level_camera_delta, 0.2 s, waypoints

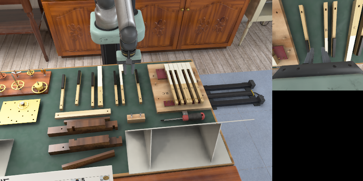R -18 804 803, 0 100 0, -99 0 -12, 24. Base. Camera 891, 2 76 65, 100 -2 0

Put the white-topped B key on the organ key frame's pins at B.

R468513502500500501500
